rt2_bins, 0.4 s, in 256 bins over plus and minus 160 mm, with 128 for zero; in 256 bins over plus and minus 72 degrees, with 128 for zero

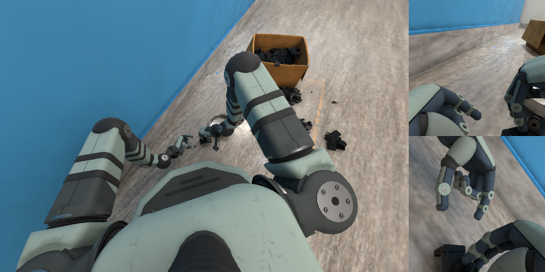R 430 -121 45, 0 0 -100, 73 68 0, 9, tips 12 27 103, 19 48 104, 5 50 105, -9 36 47. L 428 -50 53, -1 -83 -55, -100 2 0, 30, tips 12 -10 104, 12 -69 105, 5 -37 62, -9 -34 55. Head -17 63. Camera 112 -19 735, 43 -13 -89, -30 -96 0

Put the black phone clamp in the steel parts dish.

0 128 128 128 128 128 128 255 128 128 128 128 128 128 128 128 128 128 128 128 128 143 143 136 128 128 161 128 128 128 128 128 128 128 128 128 128 128 128 128 128
